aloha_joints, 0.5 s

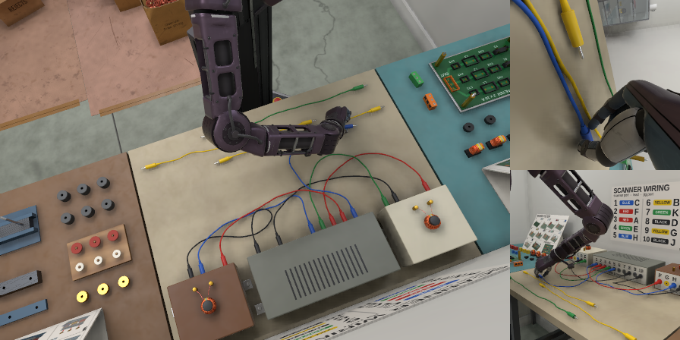R joints 36 36 -81 87 105 -41 -137, 356 -6 13, 38 49 -79, -79 61 0, 7, tips 13 25 104, 13 54 106, 5 37 62, -8 34 55, -18 33 50. Torso joints 790. Base. Camera 544 -514 965, -28 23 -93, 72 69 -5
[0.630, 0.634, -1.416, 1.510, 1.831, -0.720, -2.386, 0.09, 0.013, 0.025, 0.104, 0.013, 0.054, 0.106, 0.005, 0.037, 0.062, -0.008, 0.034, 0.055, -0.018, 0.033, 0.050, 0.790, 0.000, 0.000, 0.000]

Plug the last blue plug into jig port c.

[0.623, 0.626, -1.410, 1.492, 1.840, -0.726, -2.405, 0.09, 0.013, 0.025, 0.104, 0.012, 0.054, 0.106, 0.005, 0.037, 0.062, -0.008, 0.034, 0.055, -0.018, 0.033, 0.050, 0.790, 0.000, 0.000, 0.000]
